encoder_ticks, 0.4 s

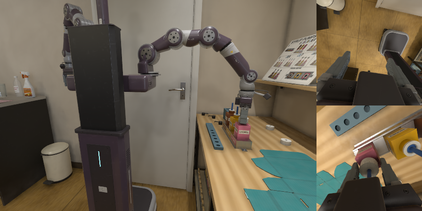R joints 93 63 16 61 0 40 -165, 36 -695 143, 0 0 -100, 96 -29 0, 55. L joints 62 1 38 113 0 29 -61, 197 442 299, 0 0 -100, 0 -100 0, 94. Torso joints 837. Base. Camera -763 -400 394, 95 19 -23, 19 -98 -1
3101,2762,2226,2745,2045,2505,168,55,2748,2056,2476,3330,2047,2378,1349,94,837,0,0,2048

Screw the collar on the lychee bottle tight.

3102,2766,2222,2740,2046,2513,142,35,2748,2056,2476,3330,2047,2378,1349,94,837,0,0,2048
